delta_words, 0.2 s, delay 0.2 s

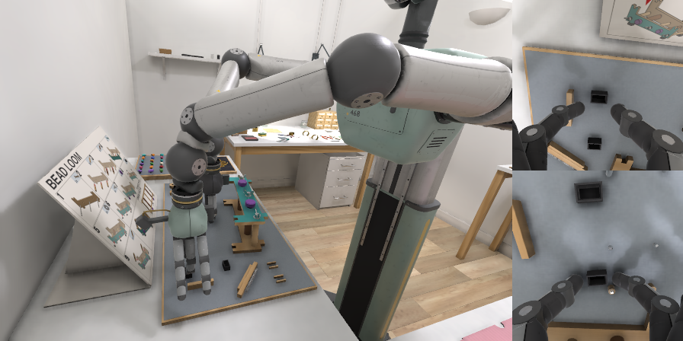R -111 427 674, 1 100 0, -34 0 94, 33, tips 0 -26 145, 23 99 132, 0 24 147, -23 99 132. L -117 399 435, 0 100 0, -35 0 94, 29, tips 0 24 145, 23 -102 130, 0 -23 147, -23 -102 129. Camera 456, 3 37 93, 100 -9 0

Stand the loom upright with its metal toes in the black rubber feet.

R up 2 open 1t500500500i500503498m500500500r500502497 L right 0 open 1t500501500i500499499m500500500r500501500
